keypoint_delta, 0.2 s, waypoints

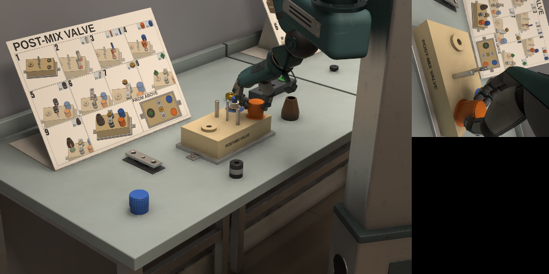R 130 642 1520, 13 91 39, -94 0 33, 29, tips 17 27 124, 21 70 125, 4 72 124. Base. Camera 731, 1 43 90, 100 -1 0

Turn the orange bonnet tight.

R499497511485506484515506480t500527491i499480494m500492498 B500500500
